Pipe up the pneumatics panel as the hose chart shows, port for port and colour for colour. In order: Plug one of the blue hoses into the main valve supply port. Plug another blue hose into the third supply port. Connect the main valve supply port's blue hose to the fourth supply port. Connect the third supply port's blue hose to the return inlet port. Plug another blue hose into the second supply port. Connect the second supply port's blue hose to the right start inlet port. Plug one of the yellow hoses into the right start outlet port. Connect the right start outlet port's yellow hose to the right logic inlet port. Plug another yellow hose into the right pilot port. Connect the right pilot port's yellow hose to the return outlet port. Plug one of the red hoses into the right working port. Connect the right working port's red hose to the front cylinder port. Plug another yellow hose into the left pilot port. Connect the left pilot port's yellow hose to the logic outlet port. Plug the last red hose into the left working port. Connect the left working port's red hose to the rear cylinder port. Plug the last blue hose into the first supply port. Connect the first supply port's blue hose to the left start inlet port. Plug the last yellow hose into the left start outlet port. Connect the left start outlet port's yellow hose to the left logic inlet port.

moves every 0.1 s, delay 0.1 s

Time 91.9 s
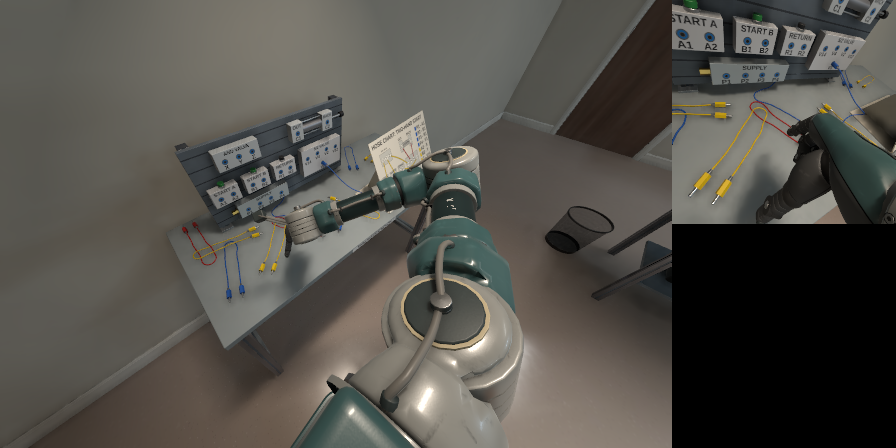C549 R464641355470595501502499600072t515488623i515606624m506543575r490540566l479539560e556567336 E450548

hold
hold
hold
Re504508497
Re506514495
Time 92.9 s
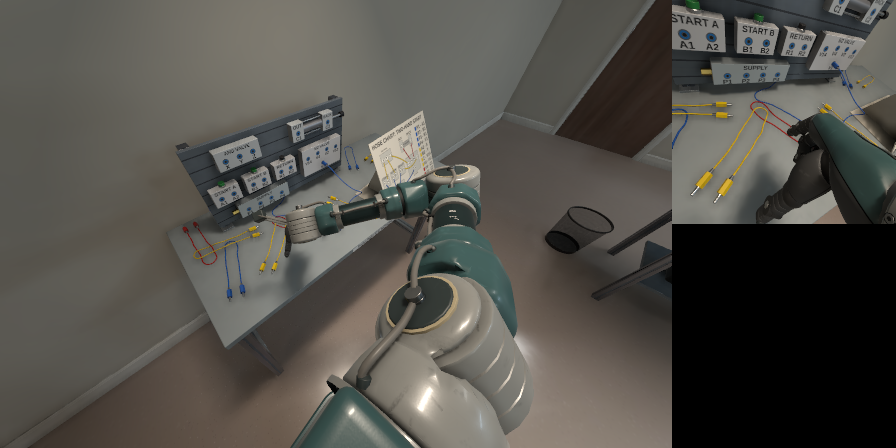C549 R464641355470595501502499600072t515488623i515606624m506543575r490540566l479539560e559575333 E450548

Re505515493
Re504518492
Re504521490
Re504522489
Re503524487
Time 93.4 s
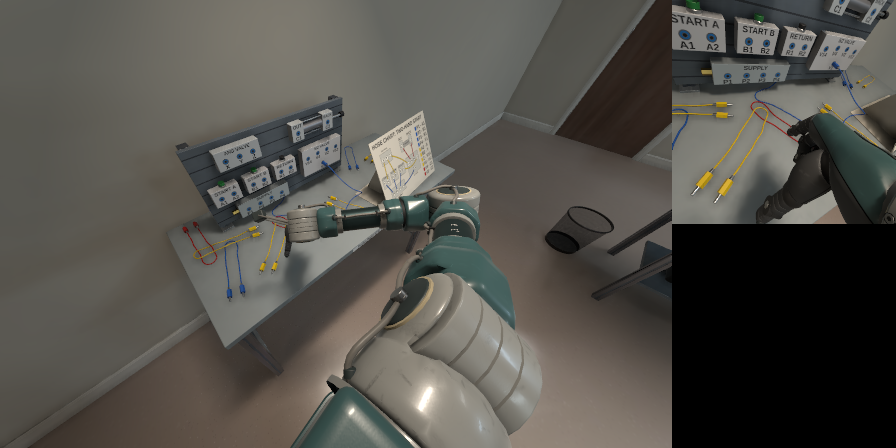C549 R464641355470595501502499600072t515488623i515606624m506543575r490540566l479539560e561585329 E450548

R499499498e502527485
Re500529483
Re499532481
Re497534478
Re494535476
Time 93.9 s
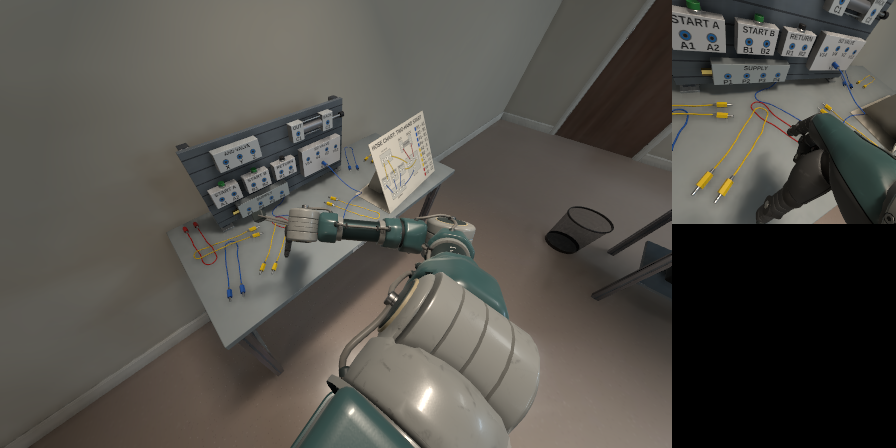C549 R464640355470595501502500600072t515488623i515606624m506543575r490540566l479539560e561599321 E450548

Re491536473
Re488536471
R500500499e484535469
Re481533469
Re486522478
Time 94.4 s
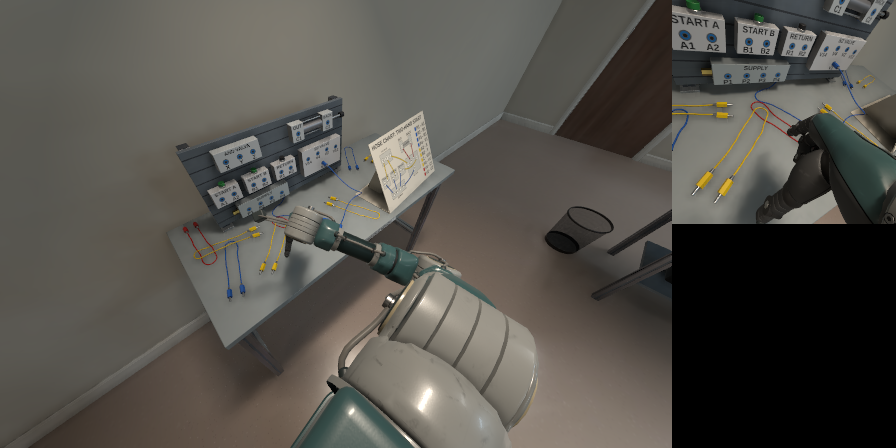C549 R464641355470595501502500600072t515488623i515606624m506543575r490540566l479539560e555618307 E450548

hold
hold
R508499510501501502500t500503501i500498501
R516501522501503504500t500508502i500492502
R525507534500504504500t500511501i500489501
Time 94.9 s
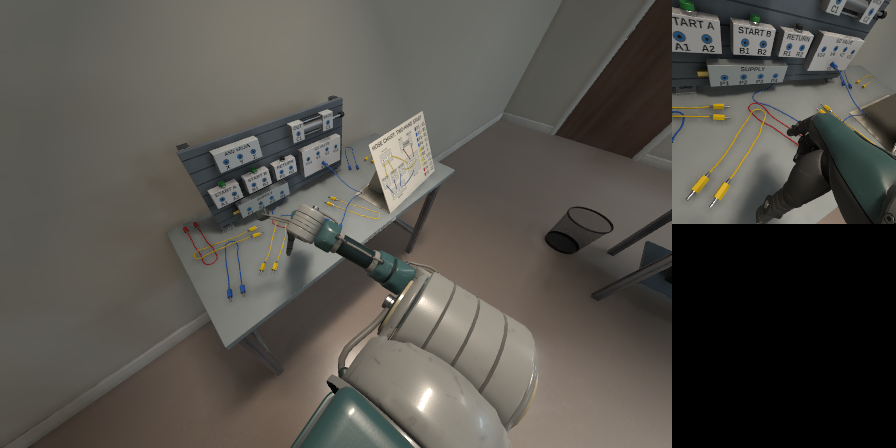C549 R466641359468595502503499600070t515489623i515604624m506543575r490540566l479539560e553624301 E450548

R530514541500504504500t500511501i500488501
R534518547501504503500t500509498i500489494
R535520549501503503500t500509493i500488487
R535520549501503503500t500511486i501488483e511490507
R534519547501504504500t500511484i501490488e507490509
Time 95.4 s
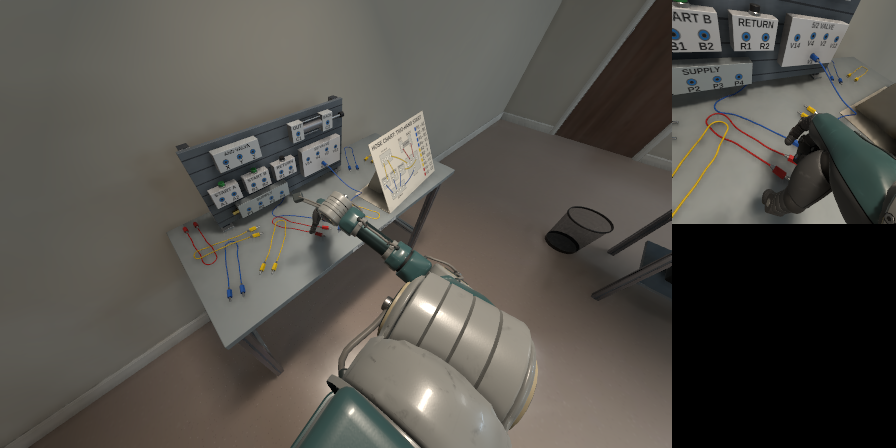C549 R482650382463593504510500600041t516507621i516582616m506543575r490540566l479539560e560620301 E450548

R530518542501504503500t500510488i501490494
R526517535501503503500t501512494i501490499
R518519525501503503500t501510498i500495500
R511521514501503502500t501504499i501496500
R504514505
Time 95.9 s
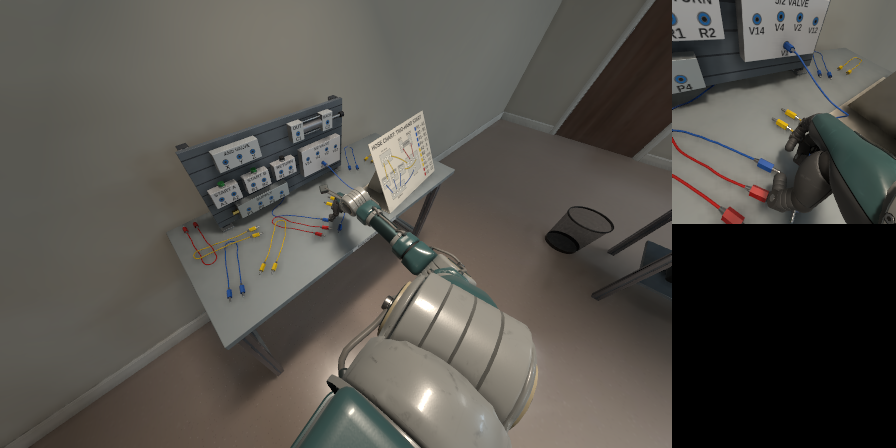C549 R495660401458590506515500599017t517524606i517569608m506543575r490540566l479539560e560617305 E450548

Rt500499500i500498500
R500499499501500500500t500502500
Rt500503500
Rt500501500i500498499
Rt500506498i501492497m500500497r500501498l500500498
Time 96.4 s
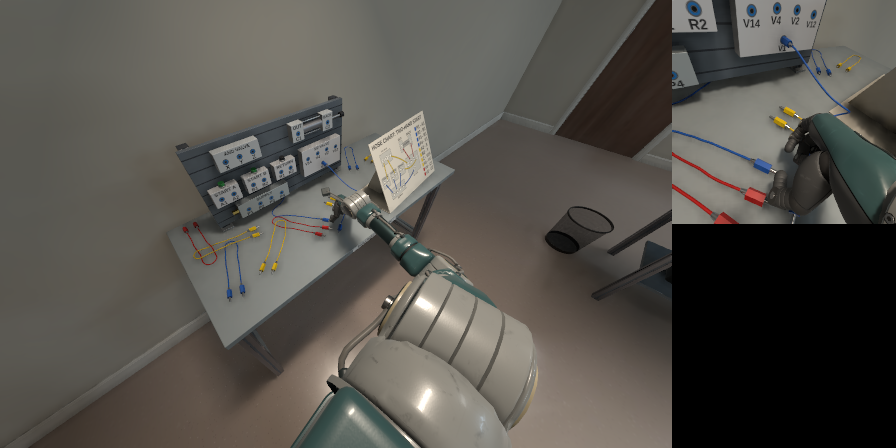C549 R496663402457590507516499599014t517526606i517567608m506543575r490540566l479539560e559618305 E450548

Rt500501500i500498500m500500499r500501500l500500499
R496503500500501500500t501506499i501496499m500500498r500500498l500500498
R489509502500504500500t500499501i499504501m500500502r500500501l501500501
R483513503500506500500
R481514504500506500500
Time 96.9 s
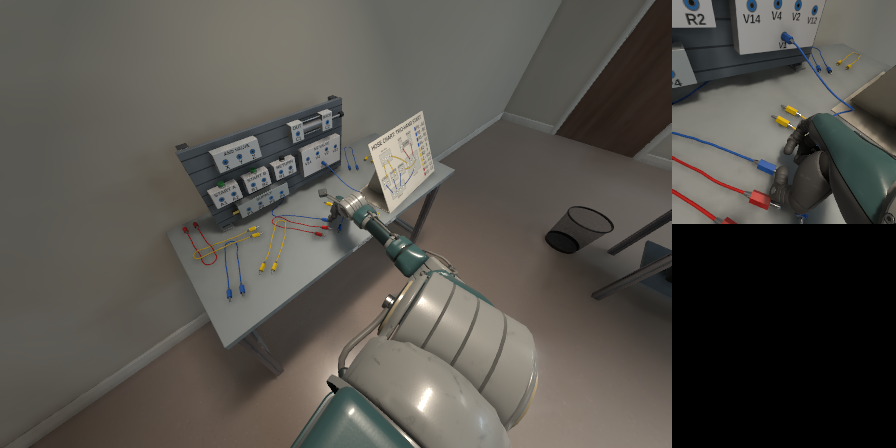C549 R493665403458590509519500598009t517529606i518564607m506543573r490540565l479539559e556619305 E450548

R486513503500505500500
R493513501
R499510502
R503505505
R503503507
